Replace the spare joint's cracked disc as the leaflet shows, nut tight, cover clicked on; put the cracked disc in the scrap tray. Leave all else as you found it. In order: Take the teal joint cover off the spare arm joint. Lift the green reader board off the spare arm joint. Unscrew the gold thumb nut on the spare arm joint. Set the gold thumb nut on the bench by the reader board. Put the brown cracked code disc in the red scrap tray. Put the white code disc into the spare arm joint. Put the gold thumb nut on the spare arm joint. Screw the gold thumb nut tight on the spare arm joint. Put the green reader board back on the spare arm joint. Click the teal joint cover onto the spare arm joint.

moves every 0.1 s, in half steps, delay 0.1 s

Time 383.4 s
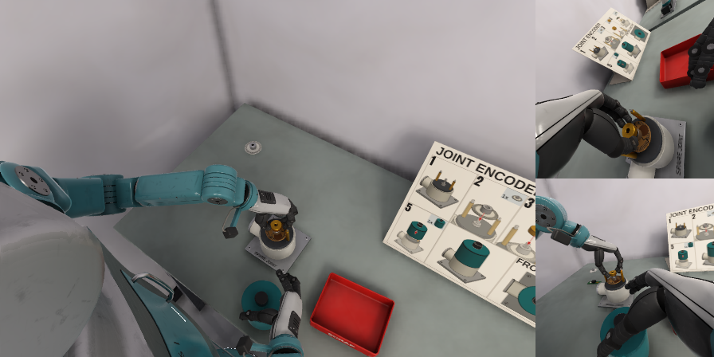C554 R484692310442562553567500574096t515488623i521606624m505606626e496666193 L490695354499600500402499481024t516471623i523433625m506432624e396659357

Lt500491498i500504499m500503499
L502500501500500500500t499503501i500499501m500499501
Li500499501m500500501
L502500501500506500500i500496501m500502501
L500500500500514500500t499500500i500499500m500501500
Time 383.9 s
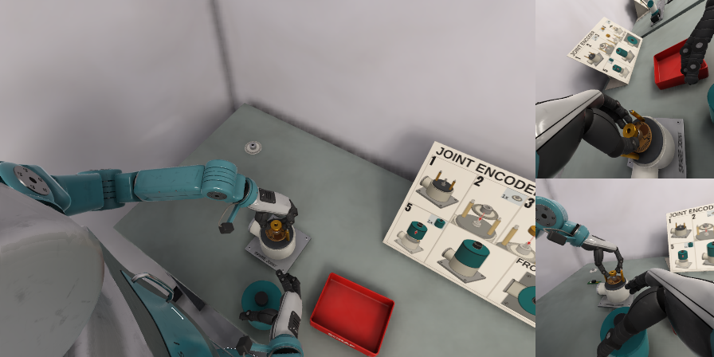C554 R484692310442562553567500574096t515488623i521606624m505606626e496666193 L491694354500600500401500486027t515475624i524433625m506433625e396657359

L500500500500514500500t501489498i500505499m500503499
L500500500500508500500t500497500i500502500m500501500
L500500500500496500500t500499500i500502500m500500501
L501500498500478500500t501491498i500502499m500503499
L501500498500442500500t502480494i499507498m500508497
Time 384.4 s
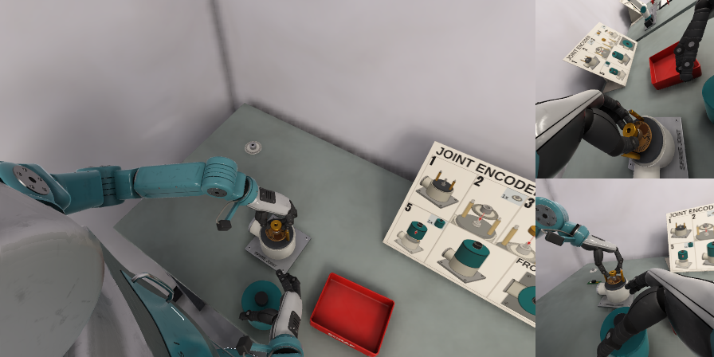C554 R484692310442562553567500574096t515488623i521606624m505606626e496666193 L491694354500600500401500490024t515473624i524435625m506435625e395656361

L501500498500408500500t503475491i499510497m499511495
L503500499500390500500
L503500499500384500500t503476492i498510497m499511496e569544407
L503498502502384501500i498510497
L503498502502384501500
